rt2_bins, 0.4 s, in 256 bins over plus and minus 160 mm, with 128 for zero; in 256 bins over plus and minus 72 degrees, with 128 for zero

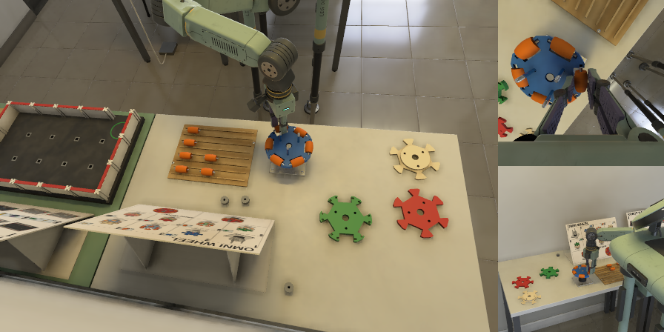R 633 52 106, 0 0 -100, -87 -50 0, 22. Base. Camera 1153 135 838, -45 -18 -88, -17 98 -12

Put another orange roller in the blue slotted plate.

0 127 128 121 128 128 128 254 128 128 128
